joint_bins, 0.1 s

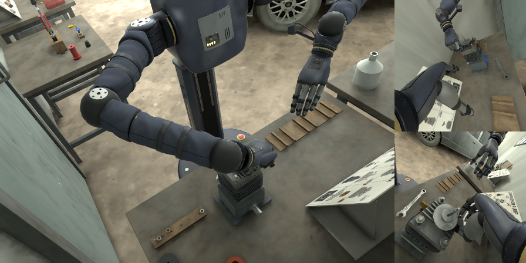R joints 97 46 -108 85 138 -64 -80, 523 -166 202, -1 8 -100, -23 97 8, 2, tips 16 35 105, 18 59 108, 7 45 63, -10 43 56, -22 42 51. L joints 85 57 -87 126 83 -43 9, 440 75 248, 3 -19 -98, -47 87 -18, 96, tips 15 14 122, 21 -109 123, 4 -109 124, -13 -109 121, -28 -107 100. Torso joints 694. Base. Camera 896 -456 894, -63 25 -74, 52 84 -16

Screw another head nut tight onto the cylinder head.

128 128 128 128 128 128 128 0 126 121 133 126 135 134 128 128 127 128 128 128 128 128 128 128 128 128 128 128 128 128 255 128 128 128 128 128 128 128 128 128 128 128 128 128 128 128 128 128 128 128
